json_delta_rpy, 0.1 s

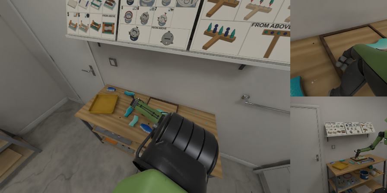R 441 -528 920, 42 -7 -90, -55 -81 -19, 59, tips 15 10 124, 24 83 125, 6 83 125, -10 41 66. Base. Head -57 46. Camera 94 -68 1668, 38 -59 -72, -84 -54 0

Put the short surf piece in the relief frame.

{"arm": {"position": {"x": 0.8, "y": 4.4, "z": -3.7}, "rotation": {"roll": 1.4, "pitch": 1.0, "yaw": -3.2}}}
